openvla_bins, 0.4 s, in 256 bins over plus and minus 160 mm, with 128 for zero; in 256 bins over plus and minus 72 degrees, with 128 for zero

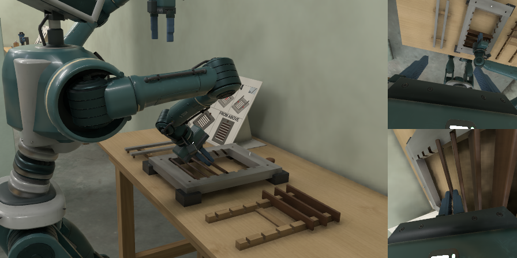R 48 103 1353, 61 60 52, -64 76 -13, 6. L -104 -304 1364, -1 96 29, 48 26 -84, 110. Base. Camera 1344, 1 -96 -29

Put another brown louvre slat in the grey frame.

128 128 128 129 128 128 49 128 128 128 128 128 128 255 128 128 128
